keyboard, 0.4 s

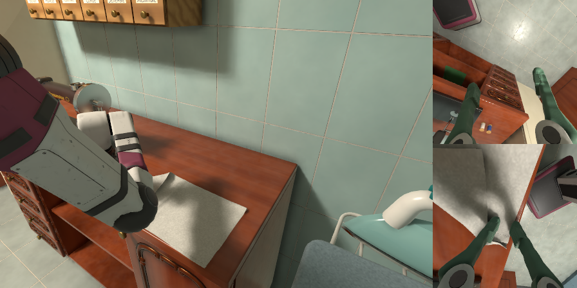R -288 448 506, -3 100 2, -59 0 -81, 21. L -953 256 564, 0 100 0, -97 0 -23, 100. Camera 465, 1 49 87, 100 -1 0

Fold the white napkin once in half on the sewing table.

R> d3 f1 w6 x11
